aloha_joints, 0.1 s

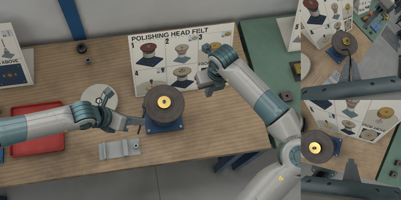R joints 129 51 -120 87 -66 93 -157, 616 -407 219, 0 0 -100, 13 -99 0, 0. L joints 124 18 -110 107 -56 34 42, 539 -142 230, 8 -65 -75, -58 -64 50, 5. Torso joints 618. Base. Camera 185 -130 1313, 37 -5 -93, -14 -99 0
[2.169, 0.320, -1.912, 1.862, -0.970, 0.592, 0.727, 0.04, 2.259, 0.884, -2.092, 1.523, -1.161, 1.625, -2.735, 0.00, 0.618, 0.000, 0.000, 0.000]

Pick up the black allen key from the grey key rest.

[2.097, 0.252, -1.933, 1.812, -0.941, 0.336, 0.929, 0.00, 2.259, 0.884, -2.092, 1.522, -1.160, 1.625, -2.735, 0.00, 0.618, 0.000, 0.000, 0.000]
